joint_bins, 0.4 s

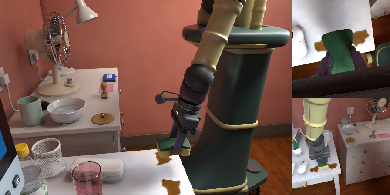R joints -77 73 -20 87 15 16 58, 348 478 838, 27 0 -96, 0 -100 0, 43. Torso joints 830. Camera 508 1037 1252, -12 -91 -41, -99 13 -1

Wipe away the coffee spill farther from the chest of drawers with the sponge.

129 171 117 39 130 177 145 93 128
